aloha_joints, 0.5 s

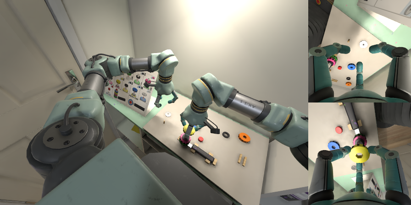R joints 84 -6 -86 93 -134 115 105, 395 132 978, 0 1 -100, -71 71 1, 46, tips 0 -32 146, 27 15 146, -27 15 146. L joints 77 61 -74 113 -135 119 79, 440 324 981, 0 0 -100, 38 92 0, 49, tips 0 33 134, 28 -16 133, -28 -16 134. Torso joints 405. Base. Camera 85 58 1441, 50 47 -72, 69 -73 0
[1.337, 1.058, -1.293, 1.981, -2.351, 2.074, 1.380, 0.35, 0.000, 0.033, 0.134, 0.028, -0.016, 0.133, -0.028, -0.016, 0.134, 1.474, -0.097, -1.506, 1.621, -2.335, 2.011, 1.830, 0.32, 0.000, -0.032, 0.146, 0.027, 0.015, 0.146, -0.027, 0.015, 0.146, 0.405, 0.000, 0.000, 0.000]

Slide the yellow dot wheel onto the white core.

[1.338, 1.058, -1.293, 1.981, -2.351, 2.074, 1.380, 0.35, 0.000, 0.033, 0.134, 0.028, -0.016, 0.133, -0.028, -0.016, 0.134, 1.432, -0.102, -1.547, 1.610, -2.358, 1.977, 1.819, 0.22, 0.000, -0.019, 0.142, 0.013, 0.006, 0.140, -0.012, 0.006, 0.140, 0.405, 0.000, 0.000, 0.000]
